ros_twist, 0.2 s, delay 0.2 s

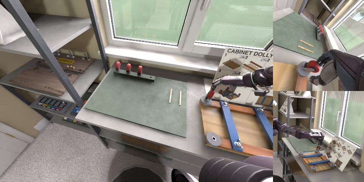R 371 -530 129, 4 2 -100, 86 52 5, 40, tips 13 13 104, 18 66 105, 3 66 106, -10 66 102, -23 68 91. Base. Head -15 49. Camera 124 -24 562, 64 -17 -75, -26 -97 0

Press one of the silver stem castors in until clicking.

twist: {linear: {x: -0.002, y: 0.000, z: -0.002}, angular: {x: 0.01, y: 0.02, z: 0.00}}
gripper: {position: 0.042}
thumb: {thumb_x: 0.000, thumb_y: 0.000, thumb_z: 0.000}
index: {index_x: 0.000, index_y: 0.000, index_z: 0.000}
middle: {middle_x: 0.000, middle_y: 0.000, middle_z: 0.000}
ring: {ring_x: 0.000, ring_y: 0.000, ring_z: 0.000}
little: {little_x: 0.000, little_y: 0.000, little_z: 0.000}
cmd_vel: {linear: {x: 0.000, y: 0.000}, angular: {z: 0.00}}
head: {pan: 0.00, tilt: 0.00}
